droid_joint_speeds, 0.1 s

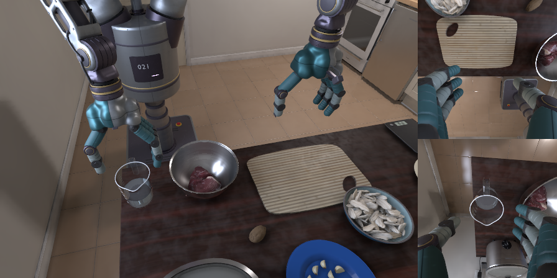R joints -5 50 2 100 -50 29 -46, 758 -93 973, 21 1 -98, -6 100 0, 152, tips 0 -92 232, 37 89 235, 0 89 235, -37 89 235. L joints 12 42 -20 79 -6 52 68, 724 533 1062, 0 -1 -100, 0 -100 1, 144, tips 0 88 232, 37 -85 234, 0 -85 235, -37 -85 235. Torso joints 230. Camera 1345 48 1597, -70 16 -70, 23 97 0

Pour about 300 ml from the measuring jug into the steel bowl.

[-0.01, 0.04, -0.02, -0.02, -0.01, -0.02, 0.02, 0.24, 0.000, 0.000, 0.000, 0.000, 0.000, 0.000, 0.000, 0.000, 0.000, 0.000, 0.000, 0.000, 0.09, 0.02, 0.01, -0.11, 0.02, 0.07, -0.10, 0.28, 0.000, 0.000, 0.000, 0.000, 0.000, 0.000, 0.000, 0.000, 0.000, 0.000, 0.000, 0.000, 0.000]
